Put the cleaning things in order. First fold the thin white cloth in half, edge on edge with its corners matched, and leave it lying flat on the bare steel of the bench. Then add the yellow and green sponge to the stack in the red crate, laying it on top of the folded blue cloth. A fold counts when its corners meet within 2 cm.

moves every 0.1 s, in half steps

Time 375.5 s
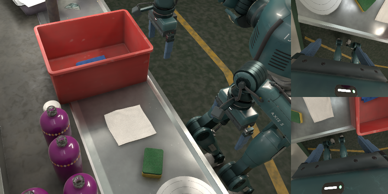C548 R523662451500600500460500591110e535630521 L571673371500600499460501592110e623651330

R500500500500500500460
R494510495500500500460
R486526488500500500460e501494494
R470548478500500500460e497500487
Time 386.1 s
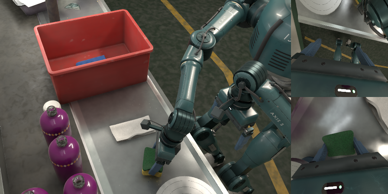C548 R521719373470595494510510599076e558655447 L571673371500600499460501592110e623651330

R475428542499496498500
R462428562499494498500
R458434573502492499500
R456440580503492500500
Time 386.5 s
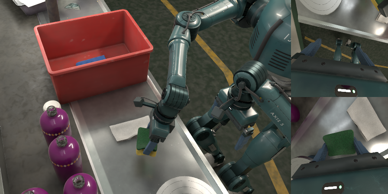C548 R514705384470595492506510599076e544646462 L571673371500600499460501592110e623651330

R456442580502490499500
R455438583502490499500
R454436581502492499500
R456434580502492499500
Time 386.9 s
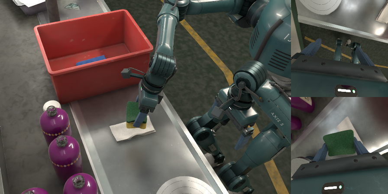C548 R505692401471595491499509600076e536638480 L571673371500600499460501592110e623651330

R457434581502492499500
R456438584503490500500
R453440587503490500500
R456448590500490500500
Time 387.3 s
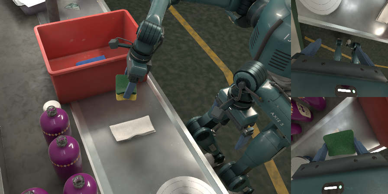C548 R495678419471595490492508599076e533632496 L571673371500600499460501592110e623651330

R455458595500488500500
R453472599503488500500
R450486599503486500500
R450496599503486500500
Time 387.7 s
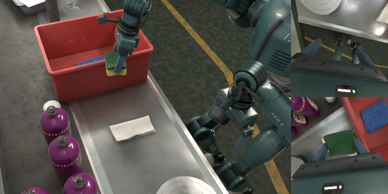C548 R485672440472595488483507598076e533631513 L571673371500600499460501592110e623651330

R450504599502486499500
R449508598502486499500
R448508596503486500500
R449506595503486500500
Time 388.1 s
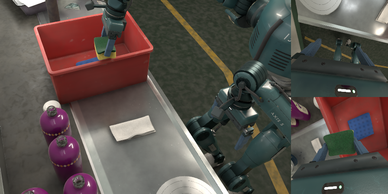C548 R475673461474596486472506596076e535634526 L571673371500600499460501592110e623651330

R449506595501486502500
R453522589501486502500
R457542581503488500500
R466568561503490500500
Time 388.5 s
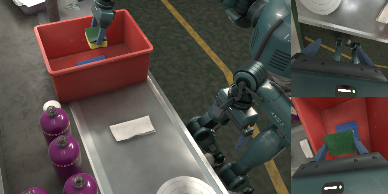C548 R465677480475596485463505593076e537637533 L571673371500600499460501592110e623651330

R479588544
R490602526500498500500
R495604514
R498598507
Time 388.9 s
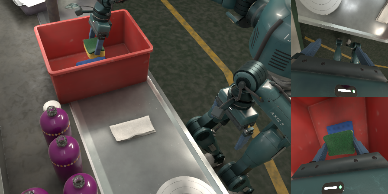C548 R461698486476596484460505592076e538646536 L571673371500600499460501592110e623651330

R498586507
R498568504
R498550501
R499540498
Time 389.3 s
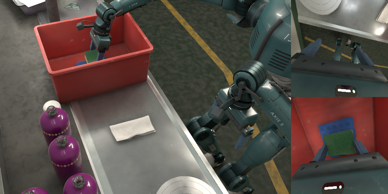C548 R461713487476596484460505592076e538652535 L571673371500600499460501592110e623651330

R499536498
R499522498
hold
hold
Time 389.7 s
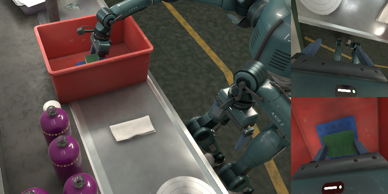C548 R461717487476596484460505592076e538654535 L571673371500600499460501592110e623651330

hold
hold
R500502503501500502533
hold
hold
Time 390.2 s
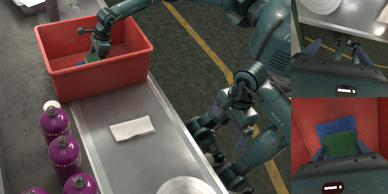C548 R461718487475595484460505592090e538654535 L571673371500600499460501592110e623651330

hold
hold
hold
R499492498
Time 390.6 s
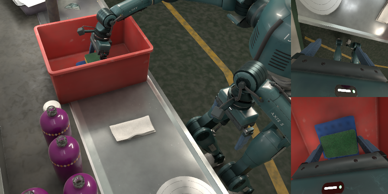C548 R461718487475596484460505592109e538654535 L571673371500600499460501592110e623651330

R500474497e498482501
R500454497
R500440500
R499428498
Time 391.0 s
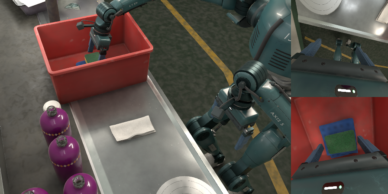C548 R461709487475595484460505592109e538650536 L571673371500600499460501592110e623650330

R499414498
R498404501
R498400501
R500402500
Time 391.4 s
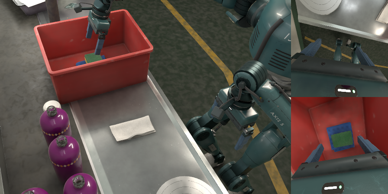C548 R460690487475595484460505592109e538642536 L571673371500600499460501592110e623651330

R500406497
R500418497
R500440497
R500464500
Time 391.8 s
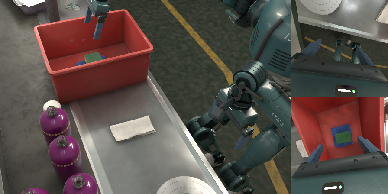C548 R461673486475595484460505592109e537636534 L571673371500600499460501592110e623651330

R500484500
R500496500
hold
hold
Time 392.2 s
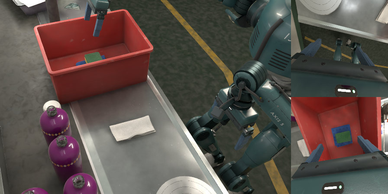C548 R461670486475596484460505592109e537635533 L571673371500600499460501592110e623651330

hold
hold
R500500500
hold
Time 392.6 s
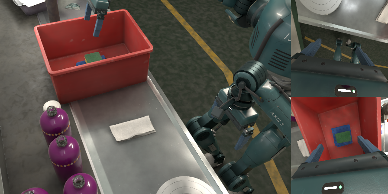C548 R461671486475596484460505592109e537635533 L571673371500600499460501592110e623651330

hold
hold
hold
hold
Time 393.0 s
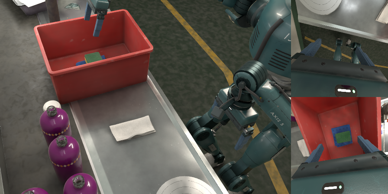C548 R461670486475596484460505592109e537635533 L571673371500600499460501592110e623651330

done
